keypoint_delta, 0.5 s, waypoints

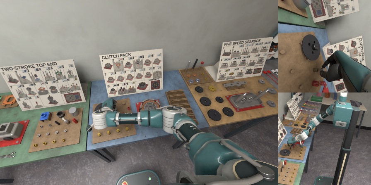R -155 668 368, 42 86 31, -51 -6 86, 2, tips 16 34 125, 16 59 126, 7 43 68, -10 42 60, -21 40 54. Base. Head -11 53. Camera 1527, 0 80 60, 100 0 0

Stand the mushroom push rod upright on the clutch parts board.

R500502500498499504503500496t501505499i501494498m500500500r500500500l500500500 B500500500
